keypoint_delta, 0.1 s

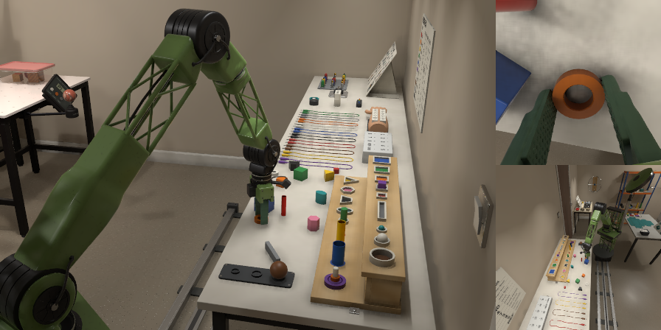R 41 821 1512, 0 100 0, 28 0 -96, 44. Base. Camera 826, 0 38 92, 100 0 0

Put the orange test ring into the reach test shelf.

R500493499502500493498500507 B500500500
